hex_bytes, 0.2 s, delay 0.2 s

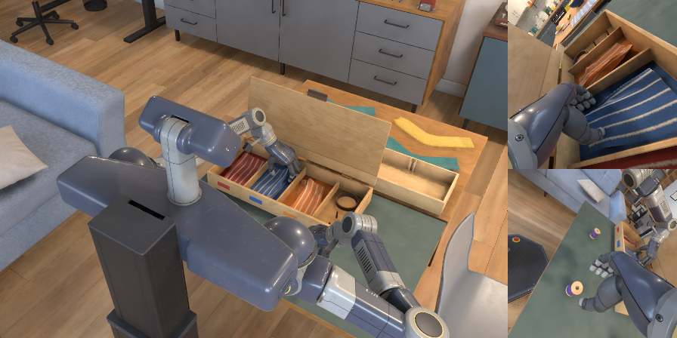R 160 1111 880, 0 100 0, -74 0 67, 61, tips 15 9 125, 21 85 125, 4 85 125, -13 86 122, -27 87 109. L 100 1185 1314, 4 100 3, -90 3 44, 52, tips 15 -11 124, 21 -79 125, 4 -78 126, -13 -80 122, -28 -81 110. Base. Camera 1207, 0 66 75, 100 0 0

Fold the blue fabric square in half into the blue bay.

8008008008008008005BC8008008008008008008008008008008008008008008007F881679380080080078480A7EE804800800800800800800800800800800800800800800800
